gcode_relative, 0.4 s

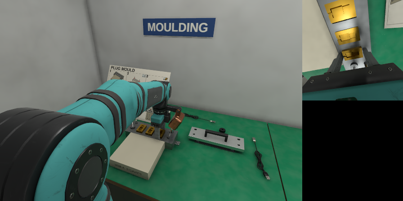R 498 -96 852, 0 0 -100, 94 -33 0, 61. Base. Camera -141 -118 1382, 87 8 -48, 8 -100 -3

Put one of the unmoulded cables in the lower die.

G91 G1 X0.8 Y-1.2 Z34.7
